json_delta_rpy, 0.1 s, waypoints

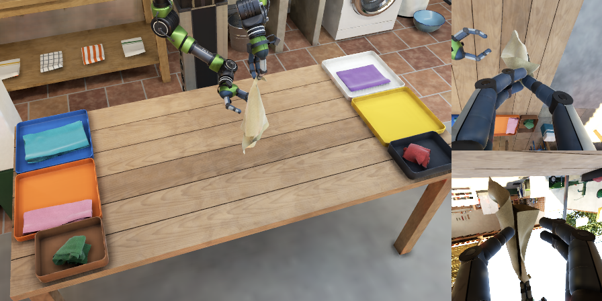R 495 7 180, 95 28 -14, -28 96 0, 38, tips 0 -28 146, 12 27 147, -12 28 147. L 628 9 449, 14 1 -99, 99 9 14, 0, tips 0 1 145, 12 -9 147, -12 -11 146. Base. Camera 1743 -484 1393, -64 21 -74, 32 95 0

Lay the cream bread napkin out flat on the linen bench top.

{"right": {"position": {"x": 24.3, "y": 0.9, "z": 2.6}, "rotation": {"roll": 0.3, "pitch": -1.0, "yaw": -1.2}, "grip": 0.23, "thumb": {"thumb_x": 0.0, "thumb_y": 3.8, "thumb_z": -1.0}, "index": {"index_x": 0.0, "index_y": -2.9, "index_z": -0.5}, "middle": {"middle_x": 0.0, "middle_y": -3.4, "middle_z": -0.5}}, "left": {"position": {"x": -0.2, "y": 0.1, "z": 0.3}, "rotation": {"roll": -0.4, "pitch": -0.1, "yaw": 0.2}, "grip": 0.01, "thumb": {"thumb_x": 0.0, "thumb_y": -6.4, "thumb_z": -2.8}, "index": {"index_x": 0.0, "index_y": 6.2, "index_z": -2.4}, "middle": {"middle_x": 0.0, "middle_y": 3.4, "middle_z": -1.2}}, "base": {"forward": 0.4, "left": -0.4, "turn_left": 0.0}}
